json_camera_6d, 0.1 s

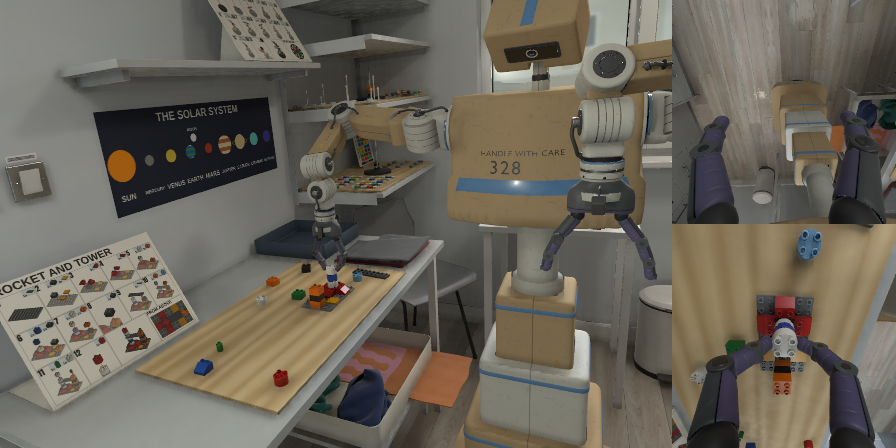R -15 127 1371, 10 96 28, 88 4 -47, 26, tips 0 -21 146, 0 22 146. L 426 70 746, 10 96 27, -88 -5 48, 126, tips 0 75 146, 0 -74 147. Base. Camera 591, -10 -96 -27
{"right": {"position": [-0.015, 0.127, 1.371], "rotation": [0.461, -0.292, 0.838, 0.881, 0.039, -0.471], "gripper": 0.026, "thumb": [0.000, -0.021, 0.146], "index": [0.000, 0.022, 0.146]}, "left": {"position": [0.426, 0.070, 0.746], "rotation": [-0.473, 0.287, -0.833, -0.876, -0.045, 0.481], "gripper": 0.126, "thumb": [0.000, 0.075, 0.146], "index": [0.000, -0.074, 0.147]}, "base": [0.000, 0.000, 0.000]}

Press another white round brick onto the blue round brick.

{"right": {"position": [-0.015, 0.131, 1.372], "rotation": [0.460, -0.291, 0.839, 0.882, 0.039, -0.470], "gripper": 0.011, "thumb": [0.000, -0.005, 0.140], "index": [0.000, -0.002, 0.137]}, "left": {"position": [0.426, 0.070, 0.746], "rotation": [-0.472, 0.288, -0.833, -0.876, -0.045, 0.481], "gripper": 0.126, "thumb": [0.000, 0.075, 0.146], "index": [0.000, -0.074, 0.147]}, "base": [0.000, 0.000, 0.000]}
